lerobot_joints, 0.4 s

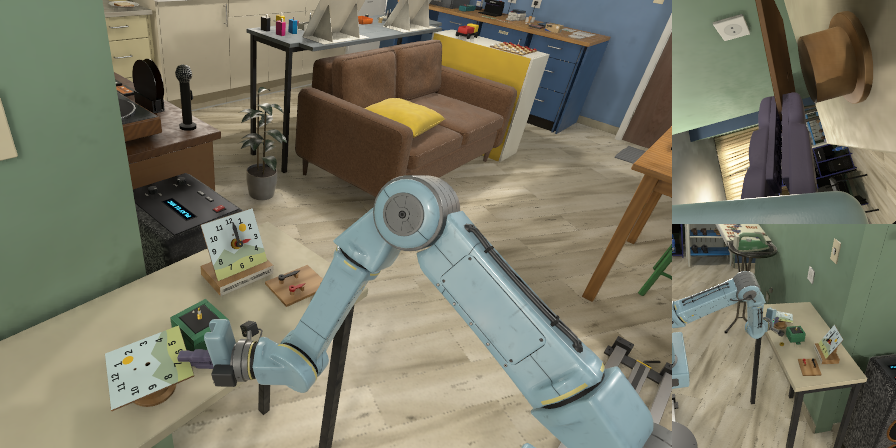R joints 6 59 24 112 -9 -70 -85, 665 212 70, 78 60 -18, -13 -13 -98, 2. Torso joints 504. Base. Camera 156 480 729, 53 -65 -55, -73 -68 10
{"j1.pos": 6.0, "j2.pos": 59.1, "j3.pos": 24.0, "j4.pos": 111.6, "j5.pos": -9.2, "j6.pos": -69.9, "j7.pos": -84.6, "grip.pos": 3, "t1.pos": 504.3, "forward.pos": 0.0, "left.pos": 0.0, "turn_left.pos": 0.0}

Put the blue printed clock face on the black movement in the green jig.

{"j1.pos": 3.8, "j2.pos": 56.3, "j3.pos": 26.9, "j4.pos": 114.7, "j5.pos": 16.0, "j6.pos": -79.4, "j7.pos": -89.1, "grip.pos": 0, "t1.pos": 504.8, "forward.pos": 0.0, "left.pos": 0.2, "turn_left.pos": 0.0}
